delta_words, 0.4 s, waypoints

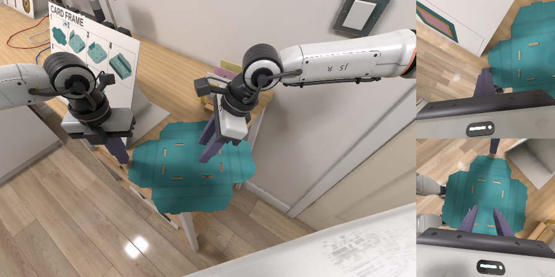R -12 424 292, -39 92 -2, -5 0 100, 47. L -230 450 281, 0 100 0, 100 0 5, 0. Base. Head -16 52. Camera 477, 0 79 61, 100 0 0

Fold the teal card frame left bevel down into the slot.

R left 1 down 27 close 1 L down 16 away 1 B500500500
